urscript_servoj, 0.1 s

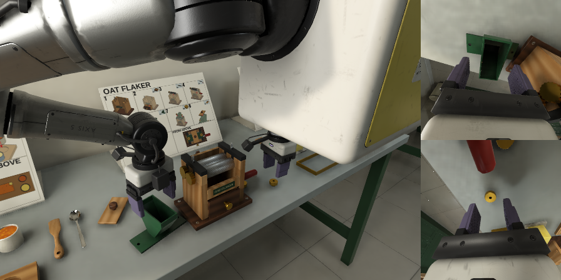R joints 75 32 -134 131 -138 64 -148, 249 -153 916, 0 0 -100, 99 -11 0, 47. L joints 72 54 -122 134 -132 68 -75, 277 227 953, 0 0 -100, 21 -98 0, 77. Torso joints 582. Base. Camera -189 381 1349, 74 -50 -45, -56 -83 -1
servoj([1.3124, 0.5583, -2.3472, 2.2792, -2.4157, 1.1112, -2.5770]) # right
rq_move(128) # right
servoj([1.2640, 0.9340, -2.1273, 2.3403, -2.3110, 1.1802, -1.3094]) # left
rq_move(46) # left
set_torso([0.582])
set_base([0.000, 0.000, 0.0000])

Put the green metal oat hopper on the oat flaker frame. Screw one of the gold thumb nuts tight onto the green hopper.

servoj([1.2961, 0.5468, -2.3547, 2.2526, -2.4289, 1.0973, -2.5913]) # right
rq_move(142) # right
servoj([1.2541, 0.9255, -2.1261, 2.3310, -2.3177, 1.1761, -1.3060]) # left
rq_move(58) # left
set_base([0.000, 0.000, -0.0001])
